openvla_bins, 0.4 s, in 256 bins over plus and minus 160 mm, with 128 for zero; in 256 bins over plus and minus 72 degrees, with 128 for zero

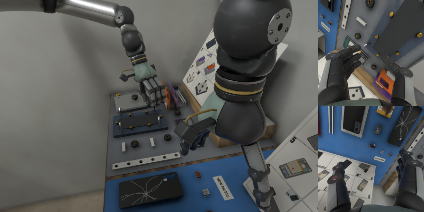R 111 106 331, 5 85 52, -57 -41 72, 126, tips 0 -75 145, 23 74 147, 0 74 147, -23 74 147. L -24 -17 719, 31 94 17, -54 3 84, 48, tips 0 33 145, 23 -32 146, 0 -33 146, -23 -32 146. Base. Camera 464, -5 -85 -53

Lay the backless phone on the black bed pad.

129 129 128 128 128 128 255 128 128 128 128 128 128 128 128 128 128 128 128 190 156 104 139 64 117 121 128 129 128 128 127 128 128 128 128 128 127 128 128 128 128
